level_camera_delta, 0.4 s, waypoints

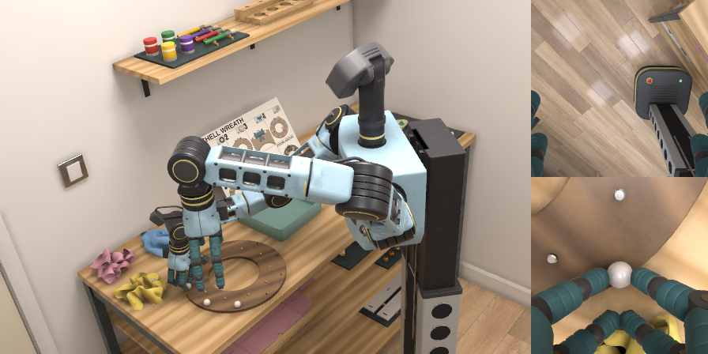R -381 1200 1370, -13 99 4, -27 0 -96, 14, tips 19 -15 131, 19 16 132, -19 7 130, -19 -7 130. L -181 718 878, 0 100 0, -8 0 100, 112, tips 19 66 131, 19 -66 131, -19 -66 131, -19 66 131. Base. Camera 1242, -5 53 85, 99 10 0

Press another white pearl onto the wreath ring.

R500512500500500500486t500503499i500495498m500498499r500502499 L500500500500500500500 B500500500
